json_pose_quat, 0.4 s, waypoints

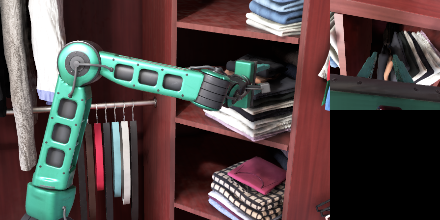R 483 -724 550, 71 -70 -10, -7 7 -99, 48. Camera -910 -124 1009, 91 -19 -36, -21 -98 1
{"arm": {"position": [0.483, -0.724, 0.550], "rotation": [0.259, -0.286, 0.685, -0.618], "gripper": 0.048}}

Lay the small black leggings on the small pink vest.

{"arm": {"position": [0.527, -0.763, 0.546], "rotation": [0.258, -0.287, 0.685, -0.617], "gripper": 0.044}}
